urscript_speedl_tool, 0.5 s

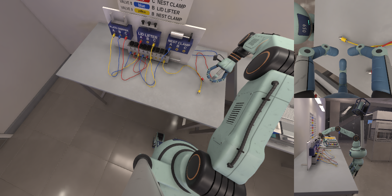R 424 565 356, -46 79 -41, 54 62 57, 24, tips 0 -20 132, 17 10 133, -18 10 133. Base. Head 18 68. Camera 661, 0 93 37, 100 0 0

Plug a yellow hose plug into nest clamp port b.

speedl(in_tool([0.003, 0.016, 0.055, 0.01, -0.18, -0.11]), a=5)
rq_move(212)
set_thumb([0.000, 0.000, 0.000])
set_index([0.000, 0.000, 0.000])
set_middle([0.000, 0.000, 0.000])
set_base([0.000, 0.000, 0.000])
set_head([0.00, 0.00])
